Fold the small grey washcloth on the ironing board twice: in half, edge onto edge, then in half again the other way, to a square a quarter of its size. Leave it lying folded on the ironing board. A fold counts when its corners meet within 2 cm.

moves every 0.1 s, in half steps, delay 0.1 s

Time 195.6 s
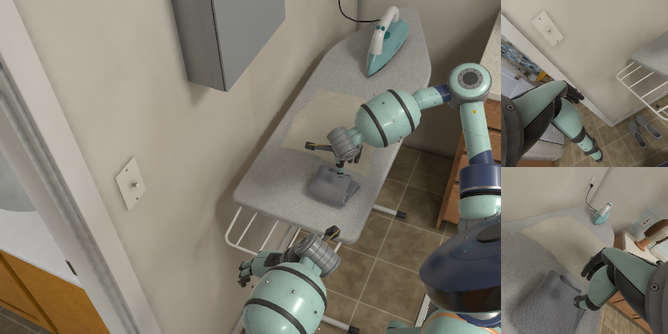C548 R538792507500600500539500592042t515518624i521575626m504576625r487576622e609720499 L486761401499600500589501454096t515512623i521394624m504394625r487393622e476713313

hold
R504500498500502500500
hold
R504498498
R504500498
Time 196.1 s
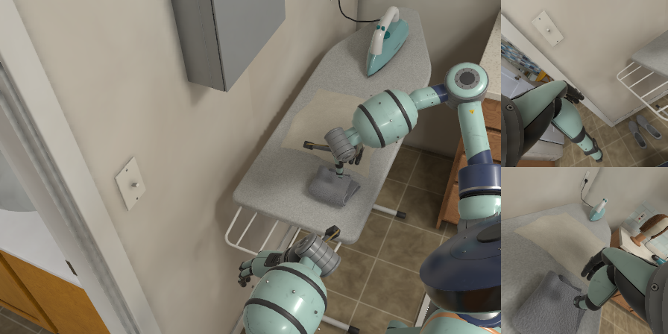C548 R538792507500600500543500590042t515518624i521575626m504576625r487576622e607720498 L486761401499600500589501454096t515512623i521394624m504394625r487393622e476713313

R505510498504500498500
R506520499505500498500
R505526498505500498500
R505528498505500498500
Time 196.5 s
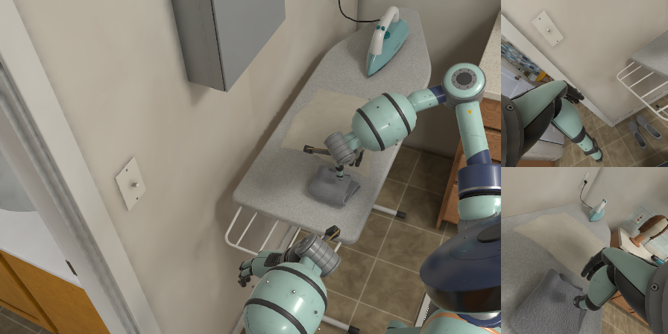C548 R538795507501600502543498590042t515518624i521575626m504576625r487576622e606720498 L486761401499600500589501454096t515512623i521394624m504394625r487393622e476713313

R505526498507500497500
R505522498505500498500e461508502
R504512498
hold
